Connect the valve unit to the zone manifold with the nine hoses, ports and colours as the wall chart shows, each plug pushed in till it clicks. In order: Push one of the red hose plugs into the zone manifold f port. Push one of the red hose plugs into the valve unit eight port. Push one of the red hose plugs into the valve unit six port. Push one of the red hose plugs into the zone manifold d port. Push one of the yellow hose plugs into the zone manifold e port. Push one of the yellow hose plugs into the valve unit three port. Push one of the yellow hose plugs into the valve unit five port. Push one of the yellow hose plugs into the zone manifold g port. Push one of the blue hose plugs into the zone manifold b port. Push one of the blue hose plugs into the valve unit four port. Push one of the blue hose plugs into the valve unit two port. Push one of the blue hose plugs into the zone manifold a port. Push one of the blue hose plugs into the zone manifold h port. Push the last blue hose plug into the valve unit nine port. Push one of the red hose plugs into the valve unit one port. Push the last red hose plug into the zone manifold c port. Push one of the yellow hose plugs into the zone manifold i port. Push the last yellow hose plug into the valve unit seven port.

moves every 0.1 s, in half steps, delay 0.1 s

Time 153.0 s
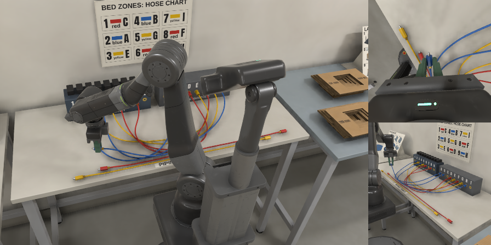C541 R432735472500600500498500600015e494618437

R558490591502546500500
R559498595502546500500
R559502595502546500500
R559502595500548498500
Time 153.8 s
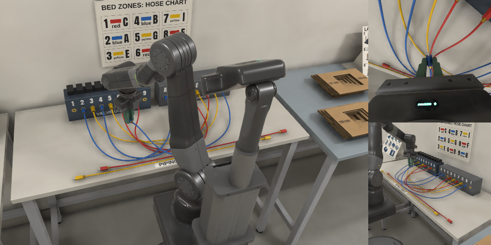C541 R456733513499600500564501577015e499619450

R560500597502548500500
R559504595501546498500
R550510591501544498500
R538518582502540500500
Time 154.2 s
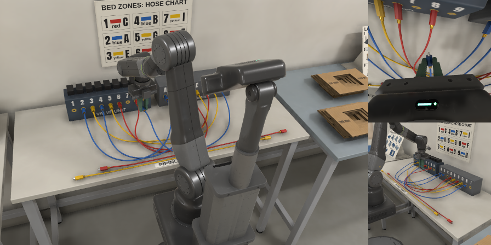C541 R469734534500600500587500550015e499622462

R517530566500528500500
R500538551500516500500
R491530539
R489516531
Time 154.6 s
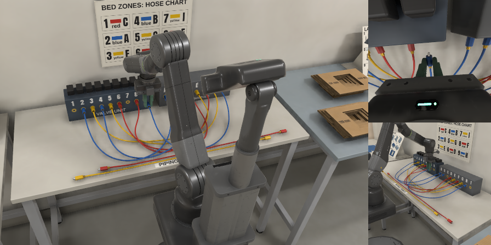C541 R471741548500600499594500533015e496628474

R494506518
hold
hold
hold
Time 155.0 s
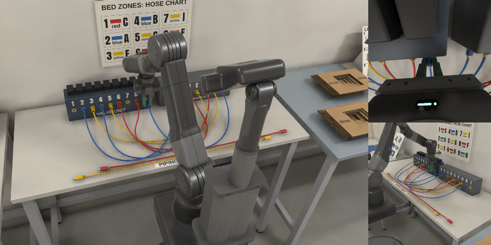C541 R470742551500600500594500533015e494631478

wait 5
R497500505
R494500512
R493498516
R494498518
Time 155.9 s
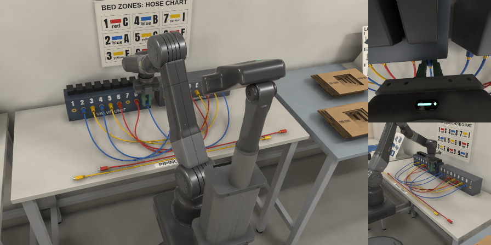C541 R469742552500600500594500533015e493631479

R493498522
R493498524
R494498520
R497498513504502501500
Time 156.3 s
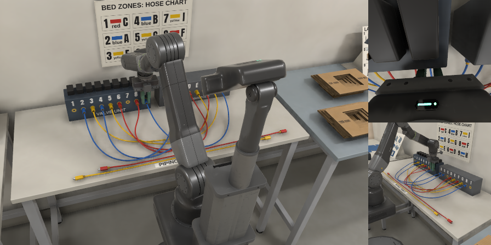C541 R468742556500600499594500533015e492634483

R499498504
R502498500
R501498498
hold
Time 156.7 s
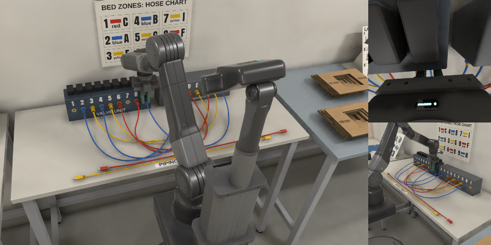C541 R468742556500600500595500533015e492633482

hold
R501498498500500500515
R501498498500500500510
hold
hold
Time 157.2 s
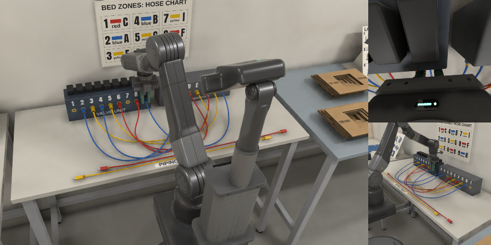C541 R468742556500600500595500533028e492633482

hold
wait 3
R504480489
R507462478500498500500
R504452466500492500500
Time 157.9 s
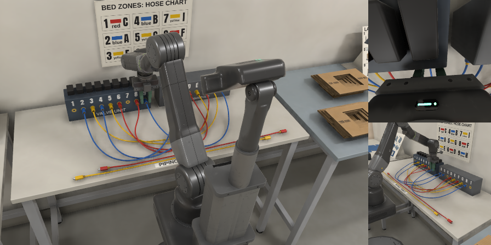C541 R468741555500600500595500532025e493632481

R498452455500486500500
R487462435500474500500
R476474415500462500500
R465486401500454500500
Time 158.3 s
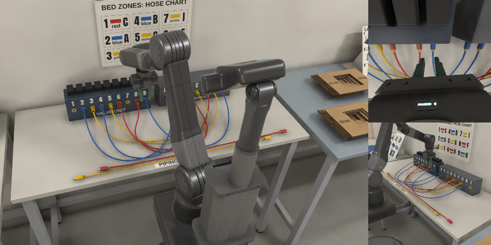C541 R467731546500600500590500543025e496626470

R458494393500450500500
R457498389500448500500
R459500388500448500500
R459500386498448500500
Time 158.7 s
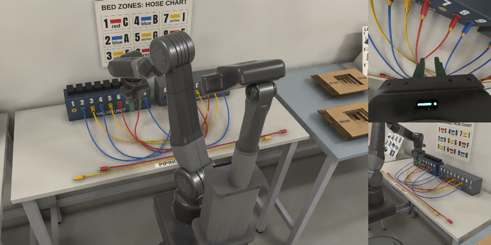C541 R459730523500600501568499573025e498620455

R459498386498450500500
R457498389498450500500
R455500387498448500500
R455500387498448500500
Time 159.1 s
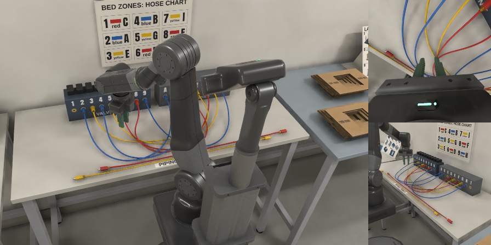C541 R450730498500600501536499593025e501617443

R457500389498448500500
R459510395498450500500
R464522406498454500500
R471538429499460502500
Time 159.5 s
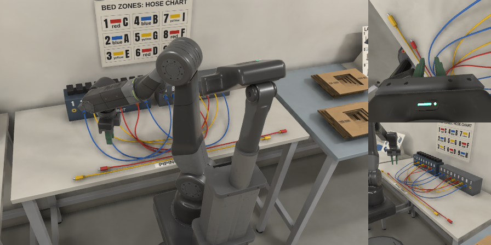C541 R440731474501600501497499600025e503616435

R481550453499468502500
R490550476498480500500
R498540490
R501522498500498500500
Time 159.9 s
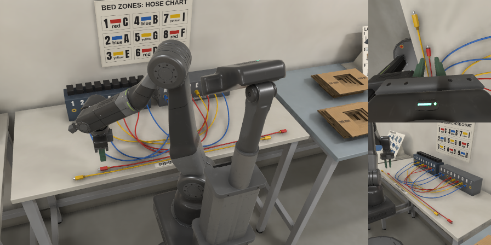C541 R436740463500600500473500596025e496618434

hold
R502500501
hold
hold
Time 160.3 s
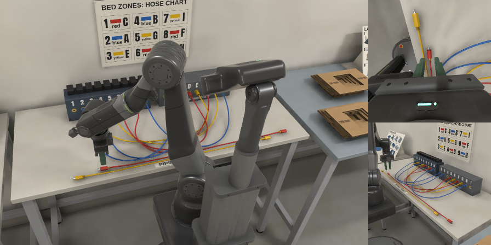C541 R436743462500600500472500596025e494618434

hold
hold
R502500501
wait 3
R500518500500500500495
R500536500
R500542500
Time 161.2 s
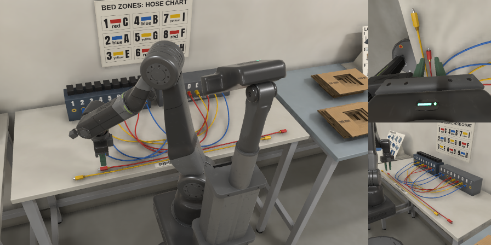C541 R436746462501600500472500596025e492619435

R502540500500500502505
R502532500
R502522501
R502510501
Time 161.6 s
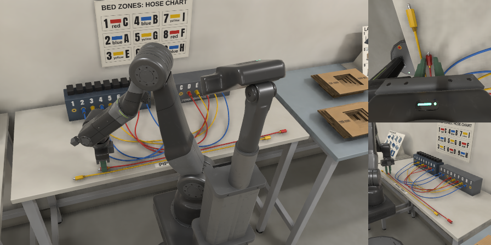C541 R435754462500600501472499596020e485621436

hold
hold
R502502501500500500480
hold
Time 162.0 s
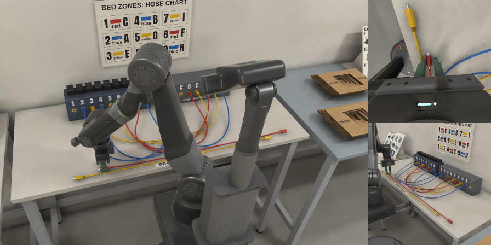C541 R435755462500600500472500596020e484621436

hold
hold
hold
hold
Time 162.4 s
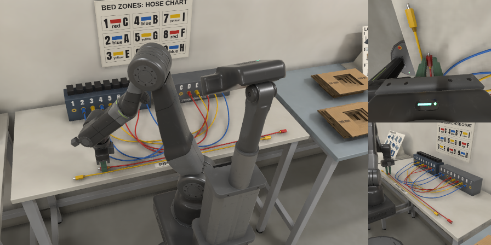C541 R435755462500600500472500596015e484622436

hold
hold
R501482504
R499462506500502500500
R500450508500512500500
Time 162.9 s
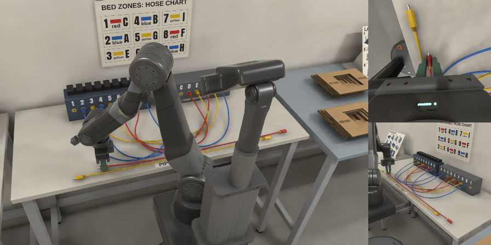C541 R435752463500600500472500596015e485621436

R496444511500522500500
R489434525500536500500
R485430541500546500500
R475442559500550500500
